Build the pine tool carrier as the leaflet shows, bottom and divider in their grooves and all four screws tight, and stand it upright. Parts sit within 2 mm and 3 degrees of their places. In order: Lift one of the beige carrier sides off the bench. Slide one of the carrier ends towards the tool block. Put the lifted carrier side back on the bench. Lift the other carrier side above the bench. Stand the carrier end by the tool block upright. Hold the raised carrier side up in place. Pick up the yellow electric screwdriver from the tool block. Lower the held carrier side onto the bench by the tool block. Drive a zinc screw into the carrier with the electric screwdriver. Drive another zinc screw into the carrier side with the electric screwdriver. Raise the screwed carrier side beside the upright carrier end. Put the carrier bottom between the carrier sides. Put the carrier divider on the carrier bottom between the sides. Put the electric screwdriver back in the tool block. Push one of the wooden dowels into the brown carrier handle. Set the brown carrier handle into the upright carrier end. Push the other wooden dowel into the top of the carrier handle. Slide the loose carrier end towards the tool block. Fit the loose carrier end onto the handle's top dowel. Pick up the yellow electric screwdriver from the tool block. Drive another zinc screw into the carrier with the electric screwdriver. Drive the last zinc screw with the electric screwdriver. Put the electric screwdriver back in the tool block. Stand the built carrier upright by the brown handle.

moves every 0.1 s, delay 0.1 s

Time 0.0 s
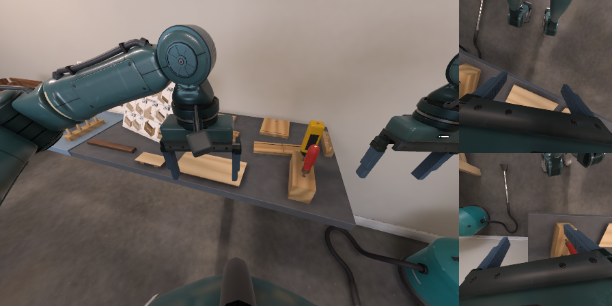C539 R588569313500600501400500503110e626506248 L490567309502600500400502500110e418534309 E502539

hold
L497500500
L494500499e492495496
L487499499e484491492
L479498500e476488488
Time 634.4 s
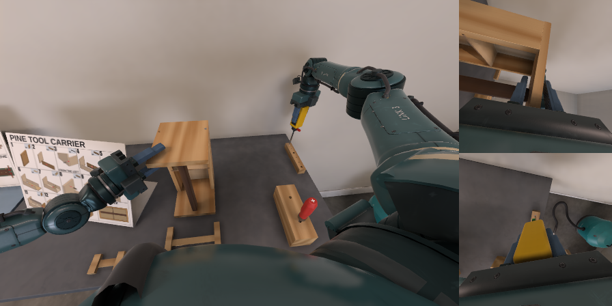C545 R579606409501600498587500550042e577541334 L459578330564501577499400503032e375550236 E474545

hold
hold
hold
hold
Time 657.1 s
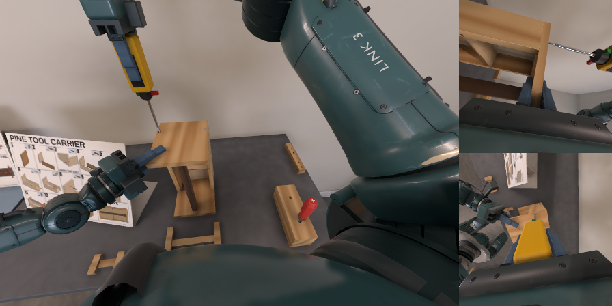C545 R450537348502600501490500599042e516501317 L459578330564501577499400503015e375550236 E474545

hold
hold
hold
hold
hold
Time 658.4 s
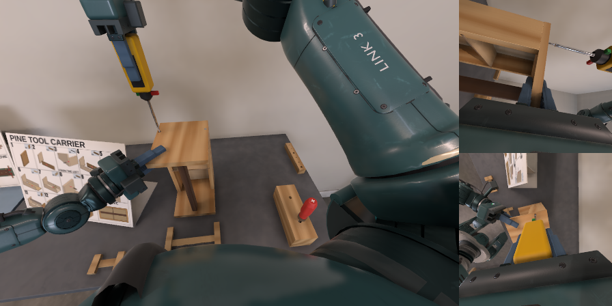C545 R450537348502600500490500599042e516501317 L459578330564501577499400503015e375550236 E474545

hold
hold
hold
hold
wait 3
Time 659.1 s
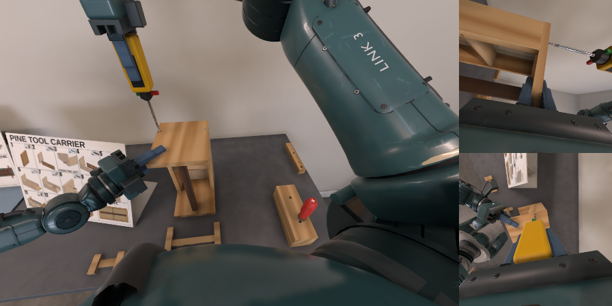C545 R450537348502600500490500599042e516501317 L459578330564501577499400503015e375550236 E474545

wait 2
R500499500
R500498500
R500496500
hold
R500496500
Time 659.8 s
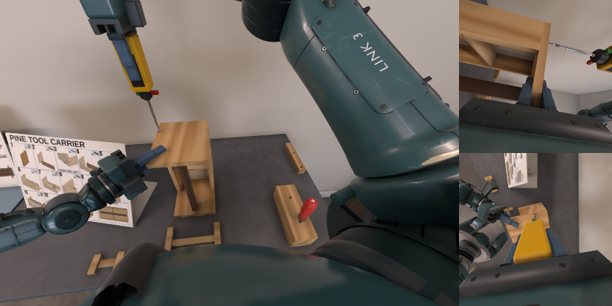C545 R450537348502600500490500599042e516501317 L459578330564501577499400503015e375550236 E474545

hold
hold
hold
hold
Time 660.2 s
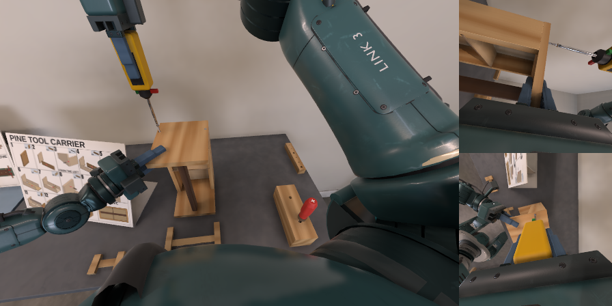C545 R450536348502600500490500599042e516501317 L459578330564501577499400503015e375550236 E474545

hold
hold
hold
hold
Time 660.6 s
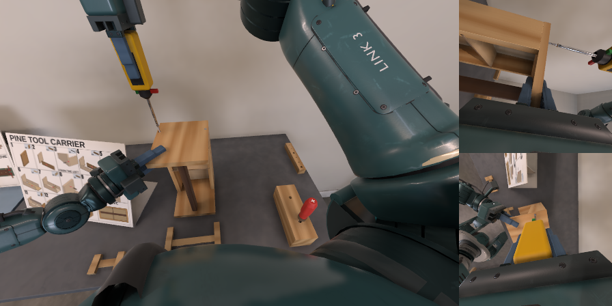C545 R450536348502600500490500599042e516501317 L459578330564501577499400503015e375550236 E474545

hold
hold
hold
R500499499
